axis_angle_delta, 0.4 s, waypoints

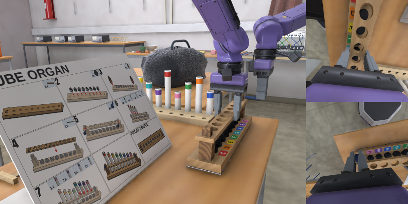R 288 -307 108, 1 0 -100, -6 100 0, 13. L 344 -123 85, 0 0 -100, 100 5 0, 44. Base. Camera 117 603 330, 54 -80 -27, -83 -55 -2

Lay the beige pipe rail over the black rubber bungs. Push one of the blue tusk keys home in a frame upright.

right position: 0.0 0.6 -0.4; rotation: 0.95 0.15 0.26 0.4; gripper: 0.0
left position: 0.0 -0.1 -0.6; rotation: -0.05 0.91 -0.41 0.4; gripper: 3.4
base: 0.0 0.0 0.0
